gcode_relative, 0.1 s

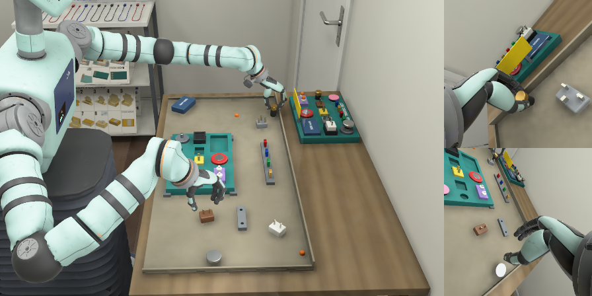R 482 -285 945, 0 0 -100, 86 52 0, 40, tips 12 13 104, 18 65 105, 4 65 105. L 712 295 848, 0 0 -100, -100 1 0, 19, tips 13 -23 104, 18 -54 106, 3 -55 105. Base. Camera 513 -1069 1670, 1 81 -59, 100 -2 -1

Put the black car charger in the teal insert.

T1 G91 G1 X0.0 Y0.0 Z0.0 A0.0 B0.0 C0.0 S39.2
T2 G91 G1 X-0.5 Y-0.1 Z1.2 A0.0 B0.0 C0.0 S3.0
